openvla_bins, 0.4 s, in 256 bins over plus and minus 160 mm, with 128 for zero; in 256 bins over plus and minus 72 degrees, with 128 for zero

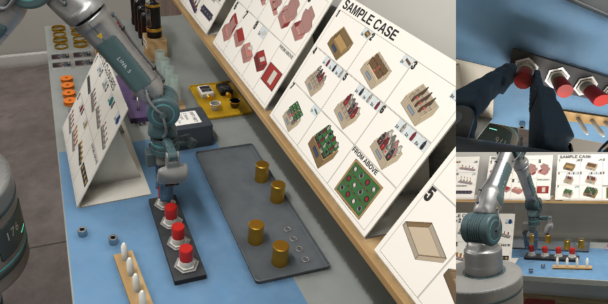R -154 106 1345, -3 84 54, 30 53 -80, 29. Base. Camera 881, 2 -84 -54

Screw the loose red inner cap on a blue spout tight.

128 128 128 128 120 123 125 128 128 128
